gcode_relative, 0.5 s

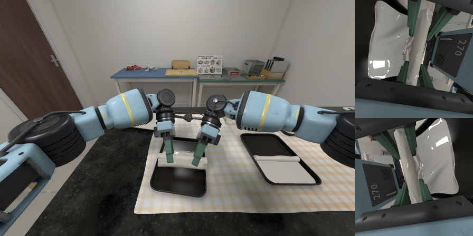R 454 -59 57, -63 42 -66, 70 -6 -71, 28. L 462 23 60, -71 -14 -69, -70 7 71, 26. Base. Head 0 35. Camera 211 0 405, 82 0 -57, 0 -100 0

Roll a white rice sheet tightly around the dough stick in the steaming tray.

T1 G91 G1 X-12.1 Y1.8 Z-4.5 A0.0 B0.0 C0.0 S25.3
T2 G91 G1 X-11.1 Y0.9 Z-4.2 A0.0 B0.0 C0.0 S23.5
